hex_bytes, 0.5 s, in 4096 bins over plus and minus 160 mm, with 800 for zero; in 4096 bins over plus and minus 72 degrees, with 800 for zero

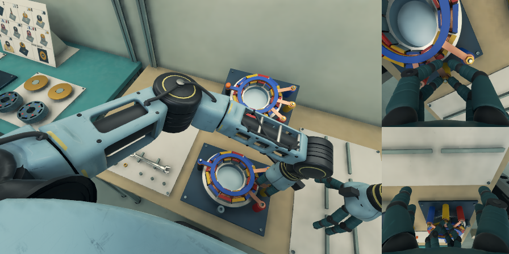R 379 544 97, -24 97 10, -38 0 -92, 112, tips 19 -66 132, 19 66 131, -19 66 131, -19 -66 131. L 239 561 165, -5 100 7, 81 0 59, 7, tips 19 11 131, 19 -12 131, -19 -12 131, -19 12 132. Base. Camera 1531, 0 83 55, 100 0 0

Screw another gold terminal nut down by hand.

80080080080080080000080080080080080080080080080080080080080783C7EB7DF80A985EEA8008008008008008008008008008007FE7F1800800800
